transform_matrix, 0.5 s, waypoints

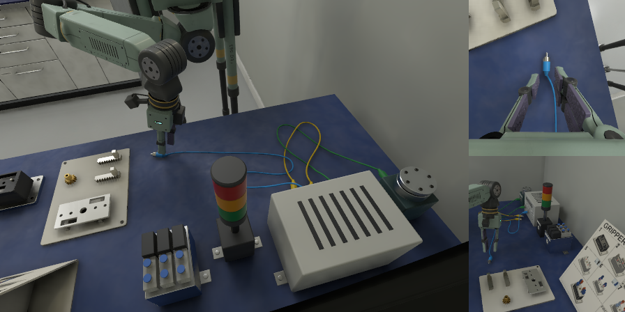R 540 -147 917, -8 -25 -97, -94 34 -1, 27. Base. Camera 1018 -46 1394, -62 12 -77, 24 97 -4
matrix: -0.331 -0.940 -0.083 0.540 -0.907 0.341 -0.247 -0.147 0.261 -0.006 -0.965 0.917; gripper: 0.027
base: 0.000 0.000 0.000

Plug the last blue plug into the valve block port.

matrix: -0.338 -0.937 -0.085 0.536 -0.904 0.348 -0.249 -0.164 0.263 -0.008 -0.965 0.884
